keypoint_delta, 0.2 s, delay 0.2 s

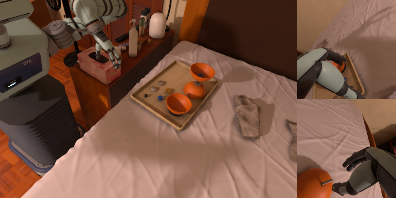R -315 538 -39, 1 100 0, 55 0 -83, 40, tips 13 13 105, 18 65 105, 4 66 105. L -128 428 580, 0 100 0, -85 0 52, 81, tips 13 10 103, 18 -89 104, 3 -90 105. Base. Camera 687, 7 74 67, 100 -9 0

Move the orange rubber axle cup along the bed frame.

R500505501502500496497500504t500502500i500499500m500499500 L500500500500500500500500500
